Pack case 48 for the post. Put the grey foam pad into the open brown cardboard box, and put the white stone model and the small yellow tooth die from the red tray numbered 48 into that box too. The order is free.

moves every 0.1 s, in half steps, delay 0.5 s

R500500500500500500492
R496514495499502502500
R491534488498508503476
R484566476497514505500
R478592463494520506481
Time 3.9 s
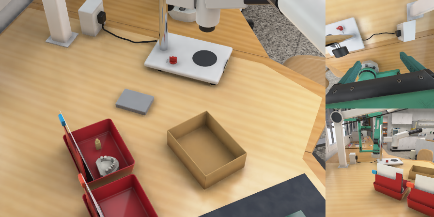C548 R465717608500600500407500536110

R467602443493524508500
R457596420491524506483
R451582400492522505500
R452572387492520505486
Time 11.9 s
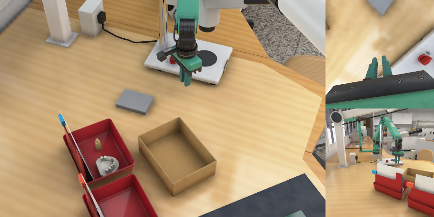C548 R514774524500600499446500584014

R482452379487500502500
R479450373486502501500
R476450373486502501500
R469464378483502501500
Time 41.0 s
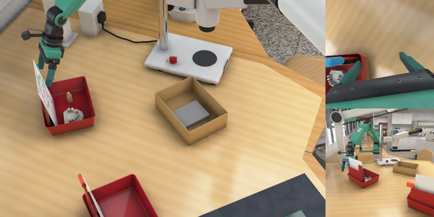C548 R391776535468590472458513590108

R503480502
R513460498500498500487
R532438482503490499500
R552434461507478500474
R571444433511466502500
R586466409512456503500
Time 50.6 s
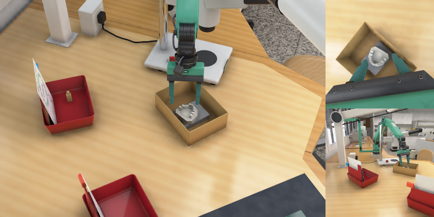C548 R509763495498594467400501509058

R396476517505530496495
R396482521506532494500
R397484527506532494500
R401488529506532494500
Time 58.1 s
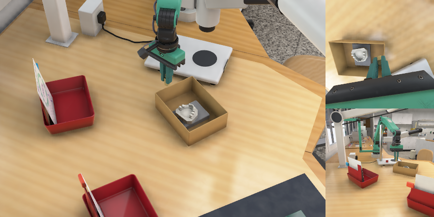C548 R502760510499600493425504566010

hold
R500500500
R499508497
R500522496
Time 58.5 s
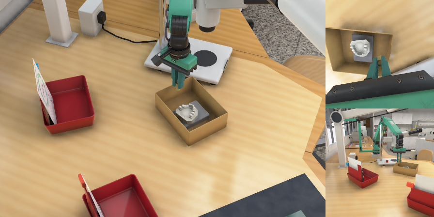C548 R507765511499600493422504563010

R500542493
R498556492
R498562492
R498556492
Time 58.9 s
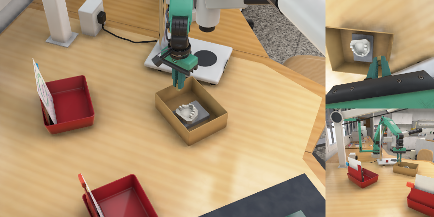C548 R507765511499600493422504563010

R500546493
R500538493
R500528496500500500513
hold
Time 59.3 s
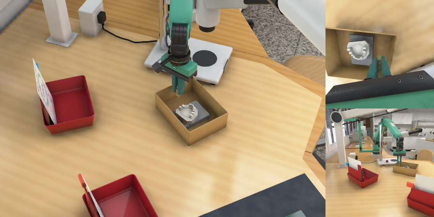C548 R507773510499600493422504563010

hold
hold
hold
hold
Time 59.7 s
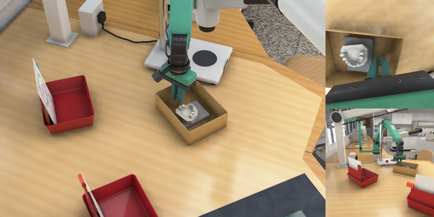C548 R507780509499600493422504563010

hold
hold
hold
hold
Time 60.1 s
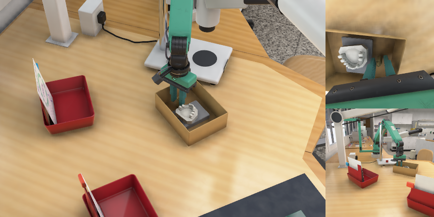C548 R507781508499600493422504563023

hold
hold
hold
hold
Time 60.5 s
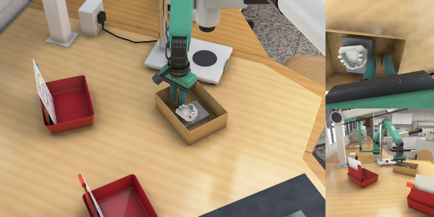C548 R507781509499600493422504563023

R499480502
R501458503
R505426510500504500500
R512410523501512498512
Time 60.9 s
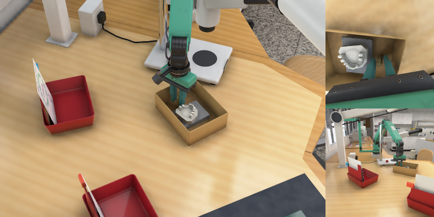C548 R507781509499600493422504563023

R525416551505530499500
R538440577509546496500
R537476581511550497500
R528504569510540499500
R516514543507524500500
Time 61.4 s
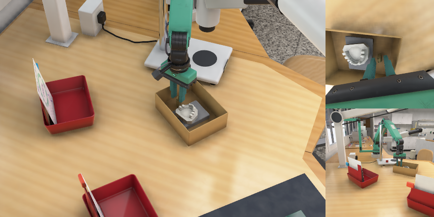C548 R507773509499600493423504564023

hold
hold
hold
hold
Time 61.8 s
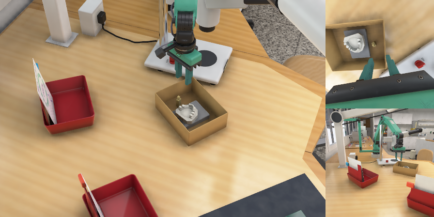C548 R513764521500600498440502580035

R500514500
R500526500500500500495
R500536500
R500536500500500500485
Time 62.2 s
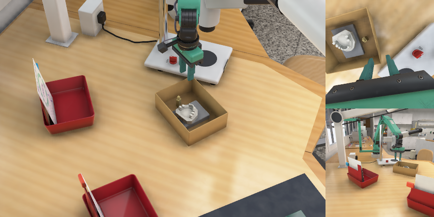C548 R514766525500600500446500584035

R500532500
R500528500
R500518500
R500510500
hold
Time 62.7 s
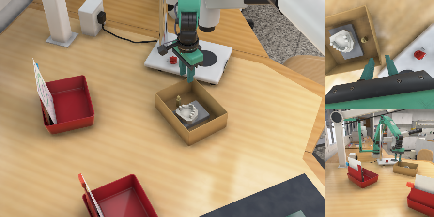C548 R514770525500600500446500584021

R500500500500500500480
hold
hold
hold
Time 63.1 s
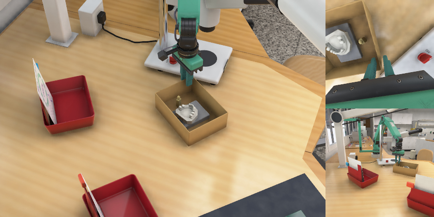C548 R514774525500600500446500584020

R499500497
R500500481
R499500460
R499500436
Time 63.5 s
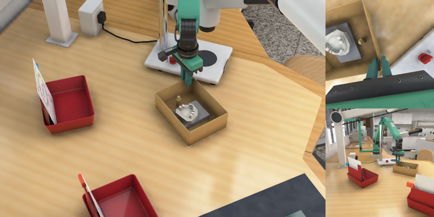C548 R514774525500600500446500584002

R499500420
R498500410
R498500407
R499500406496502500500
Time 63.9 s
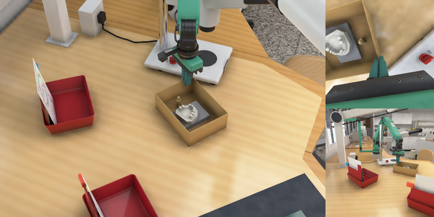C548 R514774522500600500446500584002

R499500406493502500500
R498500403488500500500
R499500406486500501500
R499500417484500500500
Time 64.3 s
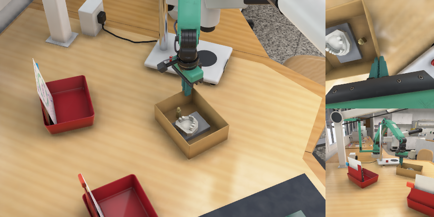C548 R514774508500600501446500584002

R498500433486500501500
R498500457
R499502478493500500512
hold
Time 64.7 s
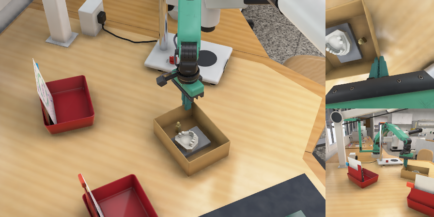C548 R514774492500600497447503585002

R499502497
hold
hold
hold
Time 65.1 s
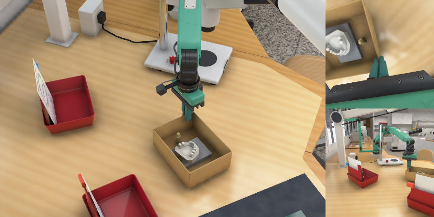C548 R514774484500600492447507584008

R500478500
R499454502500500500505
R495418504499494502500
R488394509499488502512
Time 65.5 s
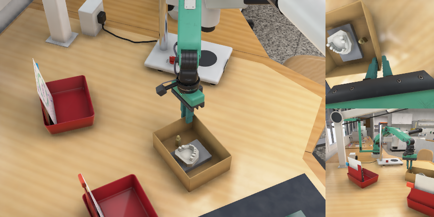C548 R513774483500600490447508584014

R472380518495476504500
R455378529491464506509
R431392537489452510500
R409410538488446512508
R385442535489448514500
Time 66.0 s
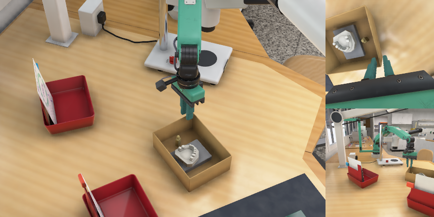C548 R513766484500599490445508583027

R371468532488452516500
R361494525490458517500
R358510522491462518500
R357522523493466519500
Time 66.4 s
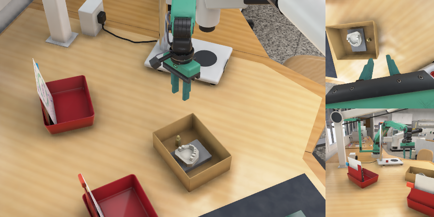C548 R505746488499599485429510569044

R358526526493468519500
R359528532493472519500
R362530538496474519500
R368532544498476520500
